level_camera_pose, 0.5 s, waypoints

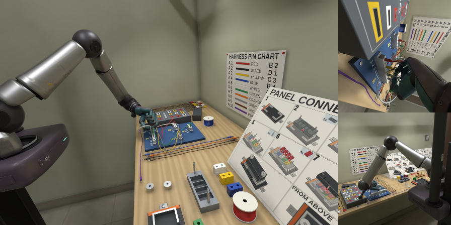R -133 341 704, 15 56 -82, 98 0 18, 0, tips 18 38 105, 19 55 107, 7 45 62, -11 44 55, -22 42 50. Base. Camera 405, -4 35 94, 99 12 0
R467585426515556418598500518000t500500500i500500500m500500500r500500500l500500500 B500500500

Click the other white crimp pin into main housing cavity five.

R470587424515556418598500518000t501507497i502493495m500499500
